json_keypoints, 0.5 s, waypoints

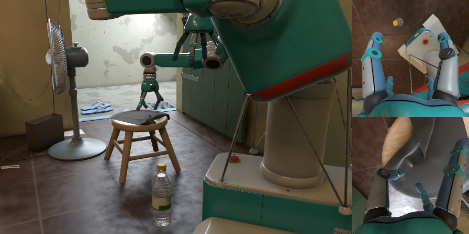R 623 -414 287, -2 0 -100, 98 -20 -2, 36, tips 0 -25 123, 95 0 110, 0 25 123, -96 0 109. L 290 -12 562, 0 0 -100, 0 -100 0, 126, tips 0 73 123, 73 0 123, 0 -73 123, -73 0 123. Camera 29 930 670, 32 -91 -28, -94 -33 1
{"right": {"points": [625.3, -414.3, 407.0, 595.6, -408.3, 287.5, 650.4, -419.8, 286.5], "thumb": [0.0, -24.6, 122.9], "index": [94.7, 0.0, 110.0], "middle": [0.0, 24.7, 123.0], "ring": [-96.0, 0.0, 108.8]}, "left": {"points": [289.9, -12.2, 681.8, 289.6, -85.2, 561.8, 289.6, 60.9, 561.8], "thumb": [0.0, 72.7, 123.1], "index": [72.8, 0.0, 123.1], "middle": [0.0, -72.8, 123.1], "ring": [-72.8, 0.0, 123.1]}}

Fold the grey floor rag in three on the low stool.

{"right": {"points": [640.6, -423.3, 372.4, 604.5, -416.1, 254.8, 659.1, -428.2, 250.7], "thumb": [0.0, -24.7, 122.9], "index": [97.0, 0.0, 108.1], "middle": [0.0, 24.8, 123.0], "ring": [-96.5, 0.0, 108.6]}}
